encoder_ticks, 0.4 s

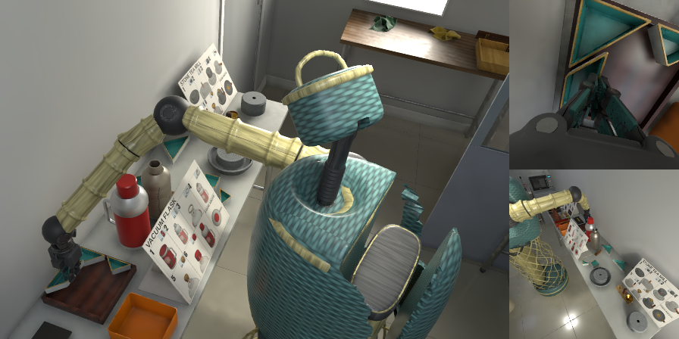R joints 99 -12 46 73 -63 -50 -33, 729 264 76, 2 0 -100, -97 -26 -2, 3. Torso joints 843. Base. Camera -134 685 1388, 35 -64 -69, -83 -55 9
3178,1912,2572,2878,1327,1474,1671,3,843,0,0,2048

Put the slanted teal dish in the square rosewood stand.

3170,1909,2566,2872,1325,1481,1671,0,843,0,0,2048
